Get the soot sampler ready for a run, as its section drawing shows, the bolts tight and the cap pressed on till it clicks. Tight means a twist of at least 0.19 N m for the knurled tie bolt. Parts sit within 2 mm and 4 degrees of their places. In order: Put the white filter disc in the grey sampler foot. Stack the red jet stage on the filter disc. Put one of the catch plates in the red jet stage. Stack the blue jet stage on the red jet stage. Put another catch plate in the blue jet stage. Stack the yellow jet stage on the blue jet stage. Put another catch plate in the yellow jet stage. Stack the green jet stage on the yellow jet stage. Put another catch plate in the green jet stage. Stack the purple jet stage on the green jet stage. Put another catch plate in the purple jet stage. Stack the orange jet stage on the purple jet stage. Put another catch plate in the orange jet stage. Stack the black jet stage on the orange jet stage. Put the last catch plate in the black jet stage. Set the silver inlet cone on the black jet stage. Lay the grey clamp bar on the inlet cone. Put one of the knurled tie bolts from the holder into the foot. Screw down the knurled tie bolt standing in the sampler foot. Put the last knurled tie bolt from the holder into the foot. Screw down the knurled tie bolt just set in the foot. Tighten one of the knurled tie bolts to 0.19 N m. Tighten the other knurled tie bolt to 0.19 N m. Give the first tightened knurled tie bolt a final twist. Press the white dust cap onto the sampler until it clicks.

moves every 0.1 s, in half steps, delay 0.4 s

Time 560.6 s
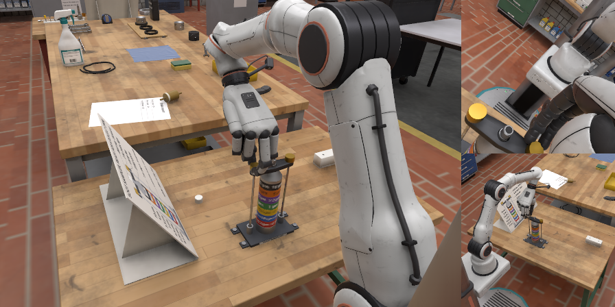C533 R519619426500600499542500409014t522549676i533583678m509586677r486558584l470558576e537530360

R503498496501526502500
R503498496501526502500
R503498496500524500500
R503498496500526500500
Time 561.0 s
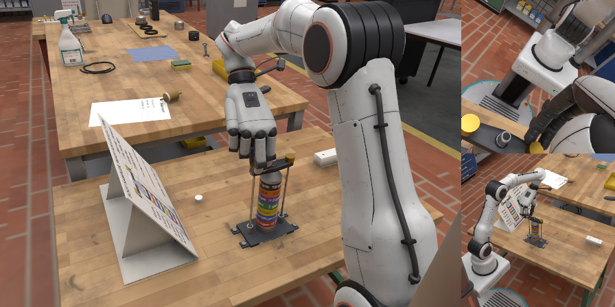C533 R519620426500600500524500403014t522549676i534582677m509586677r486559581l469559573e539530362

R503498496501526502500
R503498496501526502500
R501498497500526500500
R501498497500522500500
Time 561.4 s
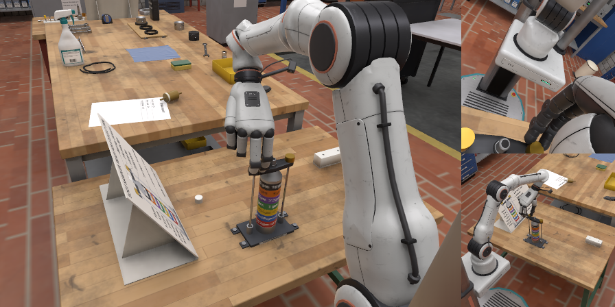C533 R520619426500600500505500400014t521549676i534582677m508586677r486560580l469559572e541530362

R501498497501516502500
R501498497501510502500
Rt501526490i498489496r500501499
R501498497
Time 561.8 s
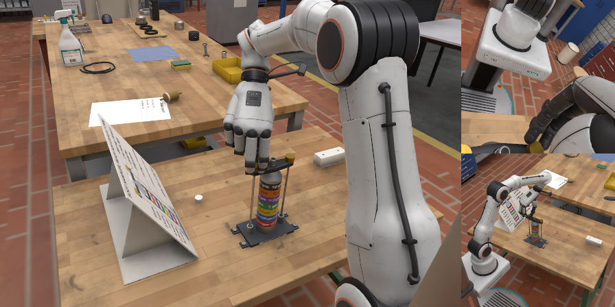C533 R520620426500600500486500401014t521549676i534582677m508586677r486560580l469559572e543530362

hold
Rt500521493i498492498m501490496
Rt500509497i499496499m500495498
Rt500499500i500501500m499500500
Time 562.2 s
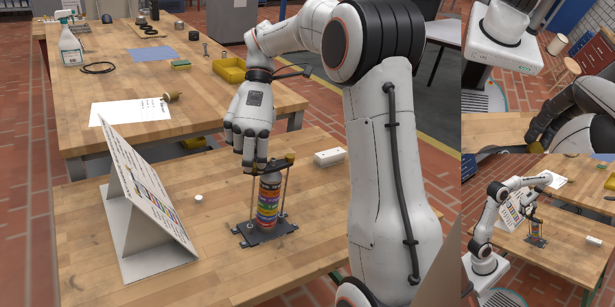C533 R520620425500600500478500402013t521549676i534582677m508586677r486561579l469559572e544529361

Rm499501500
Rt500499500i500502500m500502500
Rt500499500i500502500m500502500
Rt500497500i500504500m500504500
Rt500494500i500507500m501505500r500498506l501497504
Ri500507500m501503500r500498505l500498504
Rt500497500r500497510l501497508
Ri500502501m501499500r500499506l500499505
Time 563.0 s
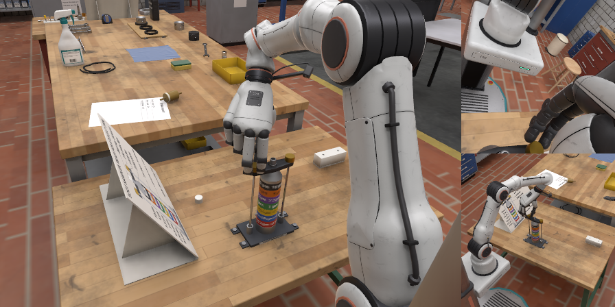C533 R520619425500600500478500402019t521546676i534585677m507589678r486561579l469559572e544529361

Rr500500505
Rr500500503l500500502
Rr500500503l501500502
Rr500500503l501500502
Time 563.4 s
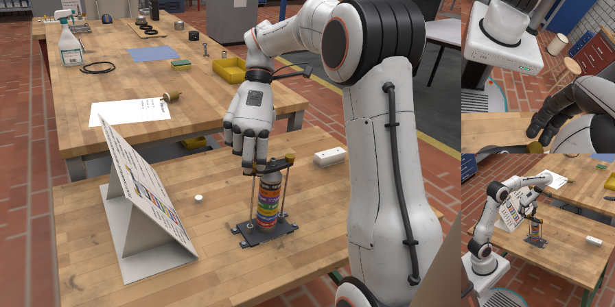C533 R520619425500600500478500402030t521541676i534592677m508593678r486558587l469556579e544529361

Rr500499502l501500502
R501498497500494500500l500500502
R501498497500488500500r500499501
R502500499500480500500
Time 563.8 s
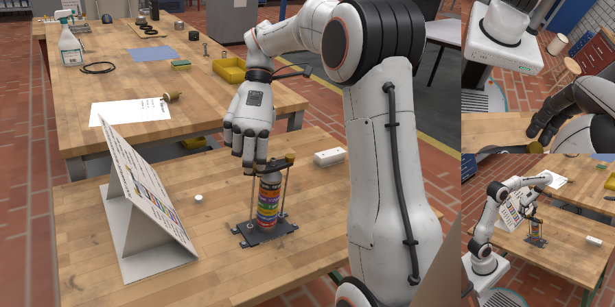C533 R520619425500600500478500402030t521541676i534592678m509592678r486558592l470556582e544529361

R502500499500470500500
R501498497500466500500
R499498498500468500500
R500498500499466498500
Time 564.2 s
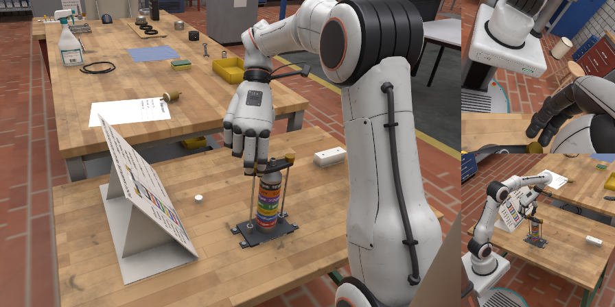C533 R520619425500600500484500401030t521541676i534592678m509592678r486557594l470556584e544529361

R502500499501466497500
R501500497502468499500
R501498497500468500500
R500498500499466498500
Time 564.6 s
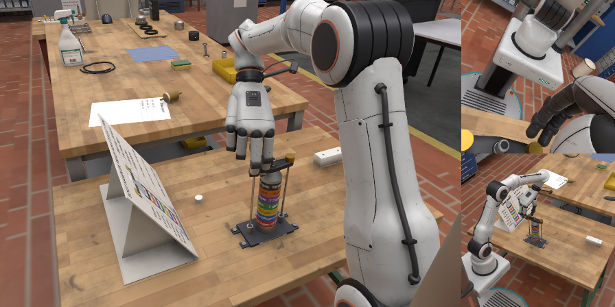C533 R519619426499600500509500400030t521541676i534592678m509592678r486557594l470556584e541530362

R500500500499466498500
R501500497499472498500
R501498497500480500500
R502498499502488499500
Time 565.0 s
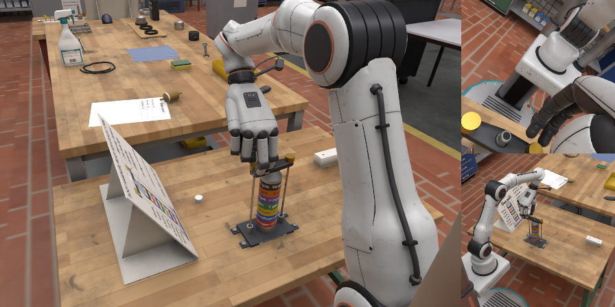C533 R519619426499600500534500406030t521541676i534592678m509592678r486557594l470556584e539530361

hold
hold
Ri499498500m500499500
Rt500504500i499494500m500495500
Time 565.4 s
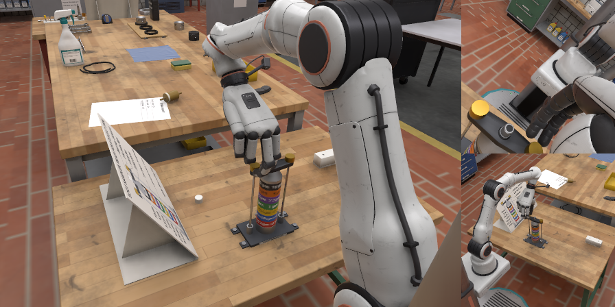C533 R519619426499600500551500414030t521541676i534592678m509592678r486557594l470556584e537529359

hold
Rt500504500i500494499m500495500
Rt500504500i500494500m499500500
Ri500495500
Rt500499500i500495500m500501500
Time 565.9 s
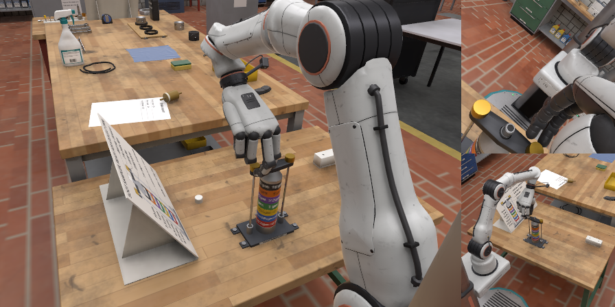C533 R519619426500600500552500415028t521541676i533590678m509590678r486557594l470556584e537529359

R501500497500504500500
R502500499500510500500t501509498i499495498m500496499r500500499l501500499
R502500499501518502500t502521494i498491496m500491496r500500496l501500497
R502500499501524502500t503529490i497486494m499487494l501501496
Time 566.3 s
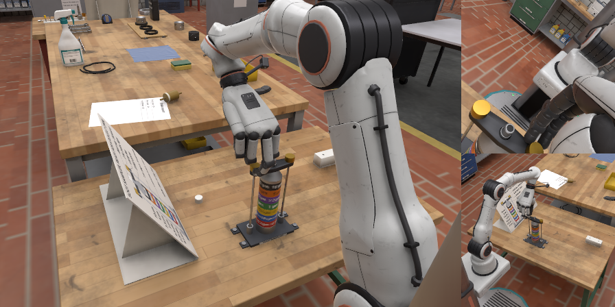C533 R519619426500600500552500415019t521545677i534584679m508588678r486557594l470556584e537529359

R502500499498528501500r500500496
R501498497498530501500m499488495r500500496l501501496
R503498496501530502500r500500496
R503498496501528502500r500501496l500501497
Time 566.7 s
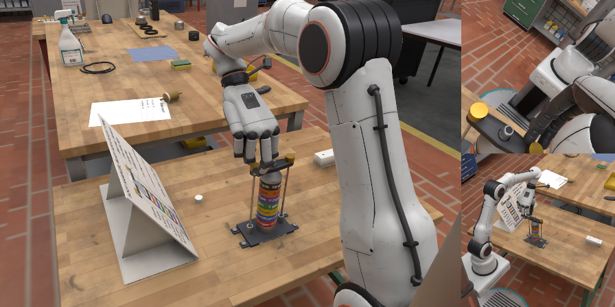C533 R519619426500600500545500411016t521547676i534582678m509587678r486557593l470556583e537530360

R503498496501528502500r500501496l500500497
R501498497501530502500
R501498497500528500500r499501496l500501497
R501498497500528500500
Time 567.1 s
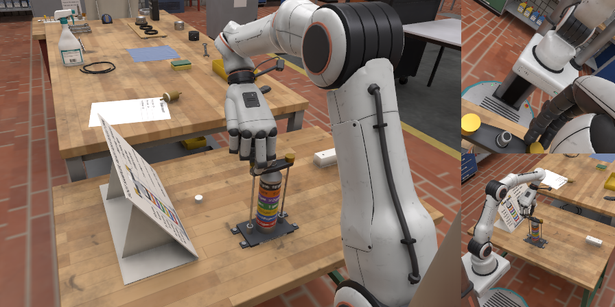C533 R519620426500600500525500403014t521548676i533581677m508587677r486557587l471557578e539530362

R501498497501530502500
R503498496501530502500t502525491m500487495r500502498l500501498
R501498497501524502500
R501498497501518502500
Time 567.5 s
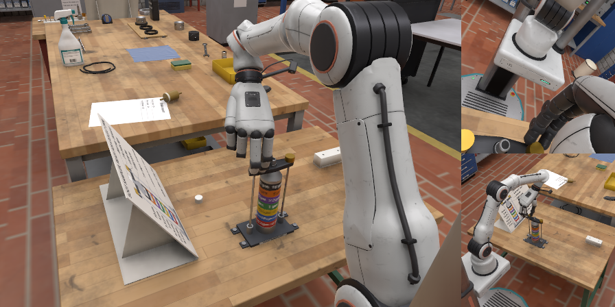C533 R520620426500600500504500400014t521548676i533581677m508587677r486558583l470558575e541530362

R501498497501510502500r499502499
hold
hold
Rt502517495i498491497m500491497
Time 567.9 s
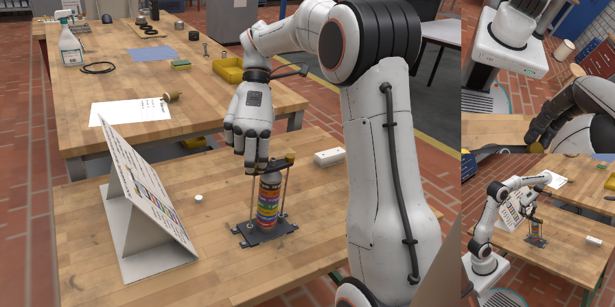C533 R520620425500600500483500402014t521548676i533581677m509587677r486559580l469559572e544529362

Rt500504499i500498499m500498499r500499500
Rt500499500i500501500m500501500
Rt500499500i500502500m500501500
Rt500498500i500502500m500502500
Rt500498500i500502500m500502500
Rt500495500i500508500m500505500r500499502l500499502
Ri500509500m500504500r501496505l501496504
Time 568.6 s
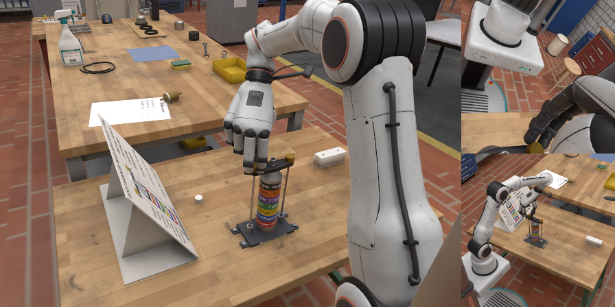C533 R520620425499600500478500402017t521546676i534582678m509588678r486560580l469560572e545529361

Ri500506500m500501500r500498509l500498506
Rr500499506l501499504
Rm500499500r500500504l501499508
Rr500500503
Rr500500503
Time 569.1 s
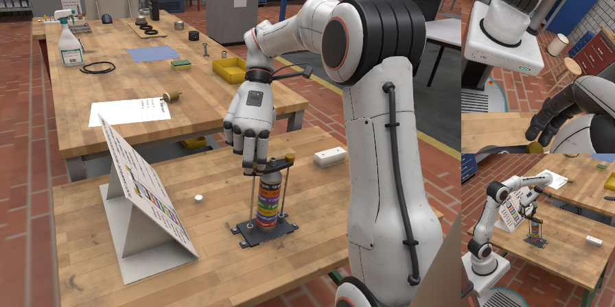C533 R520620425499600500478500402028t521542676i534590678m509593678r486558582l469558574e544529361

Rr500500503l500500502
Rr500500503
R502498499500498500500r500500503
R502498499500492500500
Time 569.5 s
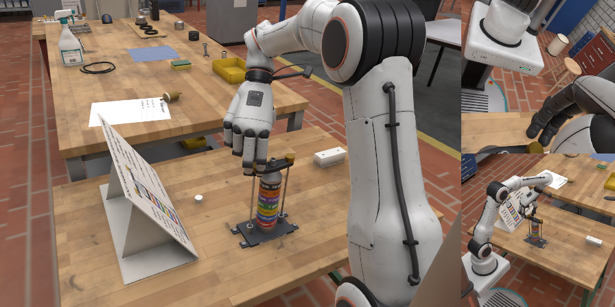C533 R520620425499600500478500402030t521541676i534592678m509592678r486557589l470555583e544529361

R502498499500484500500
R502500499500476500500
R499500498500470500500
R499498498501466497500
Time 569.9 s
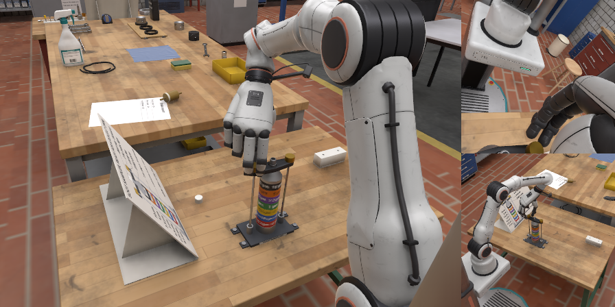C533 R520619425499600500480500402030t521541676i534592678m509592678r486557593l470555584e544529361

R501498497501466497500
R501500497500466500500
R502500499500466500500
R500498500499466498500
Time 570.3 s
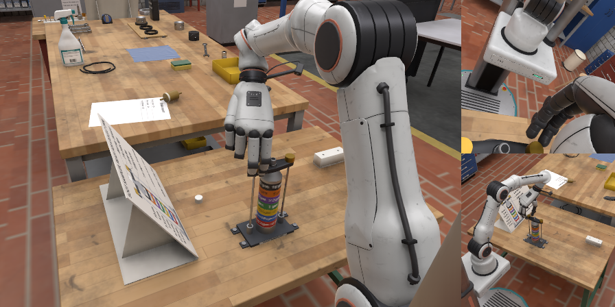C533 R520620426499600500499500400030t521541676i534592678m509592678r486557594l470555584e542530362

R499498498499468498500
R501498497499468498500
R501498497502468499500
R502498499502474499500
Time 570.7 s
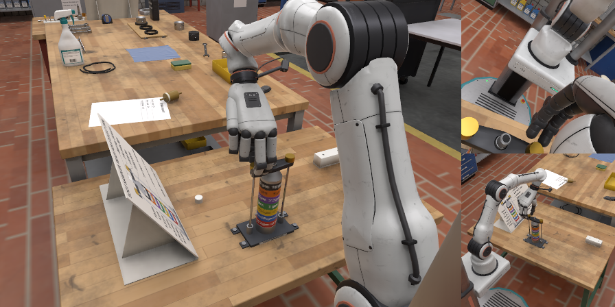C533 R519620426499600500525500403030t521541676i534592678m509592678r486557594l470555585e540530361

R502500499500484500500
R502500499
R502498499499498498500
hold
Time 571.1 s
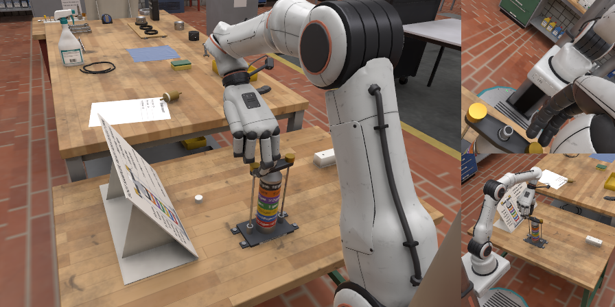C533 R519619426499600500547501412030t521541676i534592678m509592678r486557594l470555585e537529360

hold
Rt500503500i500498500m500497500
Rt500504500i500496500m500496500
Rm500495500
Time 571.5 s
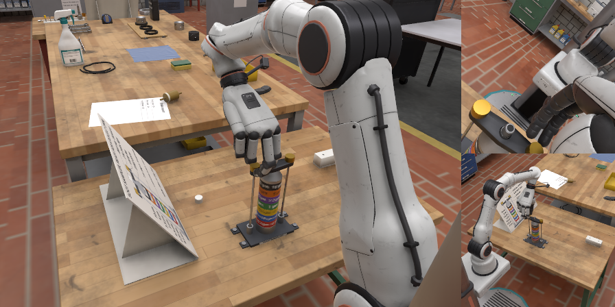C533 R519619426500600499552500415030t521541676i534592678m509592678r486557594l470555585e537529359

Rt500503500i500496500m500495500
Rt500503500i500496500m500495500
Rm500501500
R502500499501502502500t500498500i500496500
R502500499501508502500i500496500
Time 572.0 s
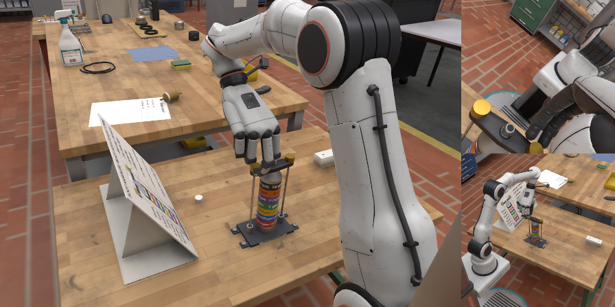C533 R519619426500600499552499415023t521544676i534588678m509588678r486557594l470555584e536529359

R503498496500514500500t500501500i499500500m500498499
R504500498500522500500t501513497i499496498m500493497r500501498l501500498
R502500499500526500500t502524493i498492496m499488495r500500496l501501496
R502498499500528500500t503526491i498489496m499487495r500500496
